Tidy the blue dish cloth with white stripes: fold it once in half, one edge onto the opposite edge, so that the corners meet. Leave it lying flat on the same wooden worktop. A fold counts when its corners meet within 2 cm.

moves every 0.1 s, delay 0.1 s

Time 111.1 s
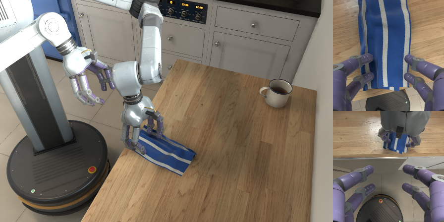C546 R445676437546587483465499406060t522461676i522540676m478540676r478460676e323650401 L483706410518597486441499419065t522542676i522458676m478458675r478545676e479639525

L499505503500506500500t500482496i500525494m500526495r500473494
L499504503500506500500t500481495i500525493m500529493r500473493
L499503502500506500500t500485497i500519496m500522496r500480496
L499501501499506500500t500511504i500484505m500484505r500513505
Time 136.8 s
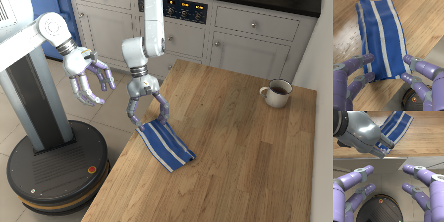C546 R445676437546587483465500406060t522461676i522540676m478540676r478460676e323650401 L486705430519588457406503465060t522540676i522460676m478460676r478539675e477599553

L503503502500498500500t500504500i500496500m500496500r500507501
L503503502t500503500i500496500m500496500r500509501
L502503502500498499500m500497500r500508501
Lr500508501
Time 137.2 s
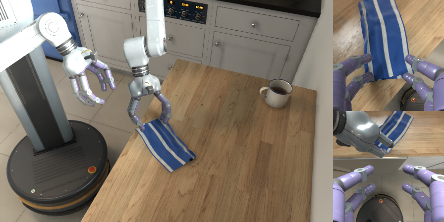C546 R445677437546587483465500406060t522461676i522540676m478540676r478460676e323650401 L488705431519588457407502463069t522544676i522456676m478456676r478543675e477598553

Lt500501500
L500503500r500507501
hold
Lt500501500i500499500m500499500r500508501
L500503500500500500500r500508501
L501503500500500501500r500509501
L501504501500500502500
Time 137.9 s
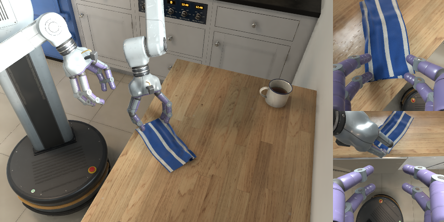C546 R445677437546587483465500406060t522461676i522540676m478540676r478460676e323650401 L488705431519588457407502463072t522546676i522455676m478455676r478545675e477598553

L500504501499500504500r500508501
L500503501498500505500
L501502501497499506500m500499501r500498500
L500501502497500508500r500494500
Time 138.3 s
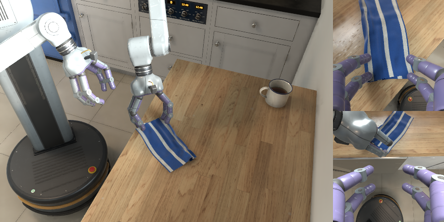C546 R445676437546587483465500406060t522461676i522540676m478540676r478460676e323650401 L488705431515588456407497463072t522546676i522454676m478454675r478553676e477596553

L501499501497500508500
L500495501498500504500r500496500
L499490500500500498500e498490500
L498484498502500494500e499489497
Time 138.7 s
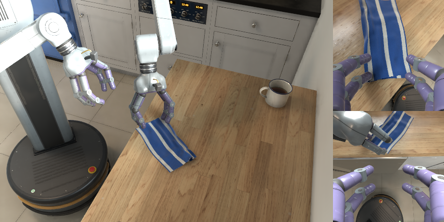C546 R445677437546587483465500406060t522461676i522540676m478540676r478460676e323650401 L489703431508588453408488463072t522546676i522454676m478453676r478548676e476594555

L499481497504499493500t500496500i500504500m500504500r500496500e500494498
L504485489506496497500t500495500i500505500m500505500r500495500
L511492481508494501500t500495500m500505500r500495500
L515497478509492504500t500497500i500504500m500505500r500495500
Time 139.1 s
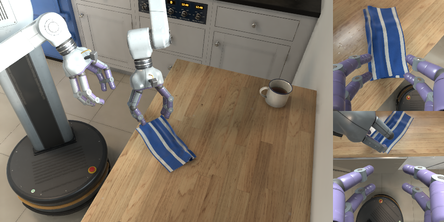C546 R445676437546587483465500406060t522461676i522540676m478540676r478460676e323650401 L489696429516589458408498460067t522543676i522457676m478455676r478545676e476593553

L516498479509492504500t500496500i500506500m500506499r500494499
L514497479508492504500t500499500i500501500m500501500r500499500
L512496478508492504500m500501500r500499500e503553464
L513496476510491504500
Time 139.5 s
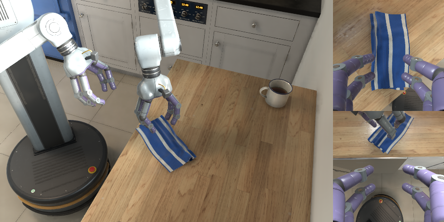C546 R445677437546587483465499406060t522461676i522540676m478540676r478460676e323650401 L496696421513595472414497450058t522539676i522462676m478461676r478539676e480619544

L514496474510491503500
L509499481507494502500
L503499492
hold
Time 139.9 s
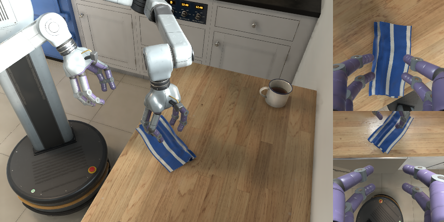C546 R445677437546587483465500406060t522461676i522540676m478540676r478460676e323650401 L501695411510598486420499440060t522540676i522460676m478461676r478540676e480635526

hold
hold
L500501499
hold
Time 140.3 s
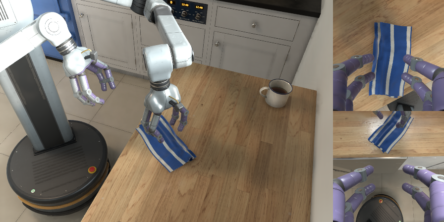C546 R445676437546587483465499406060t522461676i522540676m478540676r478460676e323650401 L501694412511598486420500440060t522540676i522460676m478461676r478540676e480635526

L500501499
hold
hold
hold
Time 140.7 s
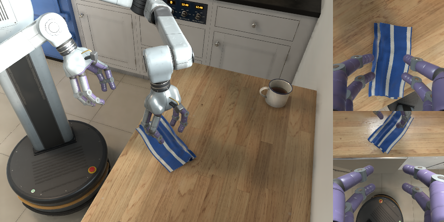C546 R445677437546587483465500406060t522461676i522540676m478540676r478460676e323650401 L501695411511598486420500440060t522540676i522460676m478461676r478540676e480635525

L496504508502501502500t500498500i500502500m500503500r500497500
L493507517504501503500t500489500i500511500m500511500r500489500
L493508521505500503500t500488500i500512500m500512500r500488500
L493508522505500503500t500489500i500512500m500511500r500489500
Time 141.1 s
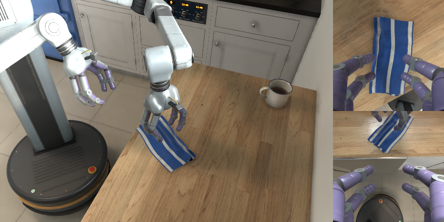C546 R445677437546587483465500406060t522461676i522540676m478540676r478460676e323650401 L499696415508599489420500440055t522537676i522463676m478464676r478537676e480635527

L492509521505501504500t500494499i500508499m500509498r500491498
L492509520505501504500t500498500i500502500m500503500r500497500
L492508520505501504500t500494499i500507498m500508498r500492498
L493509519504500503500t500488496i500516495m500516495r500484495
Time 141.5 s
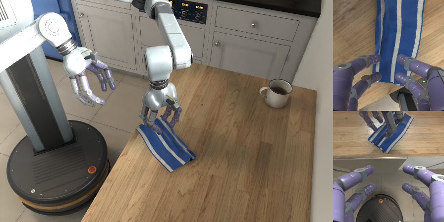C546 R445677437546587483465500406060t522461676i522540676m478540676r478460676e323650401 L496700424503600496419500441032t522526675i522474675m478476675r478525675e480632532

L496510512502500503500t500501501i500500501m500498501r500501501
L499512504t500505501i500495502
L500511500500500502500
L500510500499500502500r500505501
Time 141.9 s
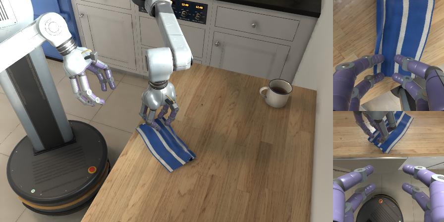C546 R445677437546587483465500406060t522461676i522540676m478540676r478460676e323650401 L494704430499600499419499441025t522523675i522479675m478479675r478521675e480631535

L500507500
L500505501
L500504500
Lt500498500i500502500m500502500r500498500
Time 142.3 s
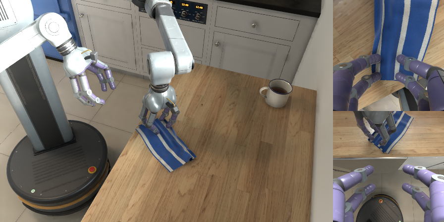C546 R445677437546587483465500406060t522461676i522540676m478540676r478460676e323650401 L494707430498600498419497441031t522526676i522475676m478475676r478525676e480631535

L500503501t500495499i500508498m500508498r500490497
L501503502500500501500t500488496i500518494m500519494r500480493
L502503502t500480492i500529488m500529488r500470487
L503501502499500501500t500479491i500529486m500529486r500471486
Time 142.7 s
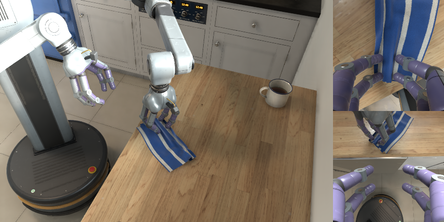C546 R445677437546587483465500406060t522461676i522540676m478540676r478460676e323651401 L494708430497600498419497441018t522520674i522483674m478483674r478517674e480631535

Lt500484494i500521490m500524489r500476489
L502500502
L502500502t500485494i500520491m500524489r500476489
L503500501499500501500t500484493i500522489m500526487r500475488
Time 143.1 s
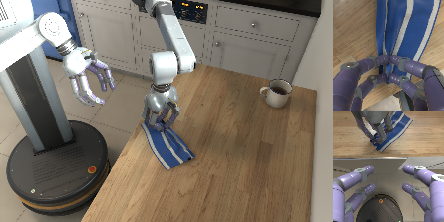C546 R445677437546587483465500406060t522461676i522540676m478540676r478460676e323650401 L495708431497600498419496441000t522511672i522493670m478490672r478509671e480631536

L502501501t500483492r500474487
L502501502i500523488m500527486
L502500502r500473486
L502500502501500499500t500482492
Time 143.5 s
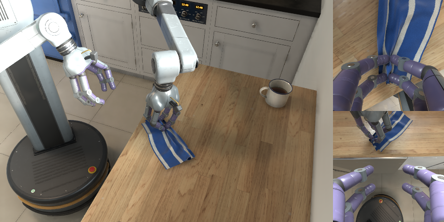C546 R445677437546587483465500406060t522461676i522540676m478540676r478460676e323650401 L496708431496600497419495441000t522511673i522493671m478490672r478509672e480630537

L502500501
L501499501t500482491i500524487m500528485
Lt500482491i500525487m500529485r500472486
hold
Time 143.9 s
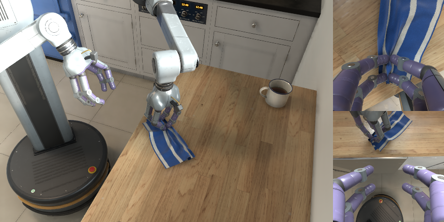C546 R445677437546587483465500406060t522461676i522540676m478540676r478460676e323650401 L497708432496600498419496441000t522511673i522493672m478490673r478509672e480630537

Lr500472485
Lt500481490i500525486
L500500499m500530484r500471484
L500497499
L499495499m500529484r500472484
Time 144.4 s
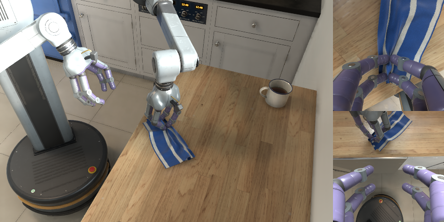C546 R445677437546587483465500406060t522461676i522540676m478540676r478460676e323650401 L497708432496600498419496441000t522511674i522493672m478490673r478509673e480630537

L499495499t500487494i500517492m500521490r500480490
Lt500499499i500499500m500503498r500497498
Lt500508502i500488504m500491502r500510503
Lt500510502i500485504m500489502r500512503
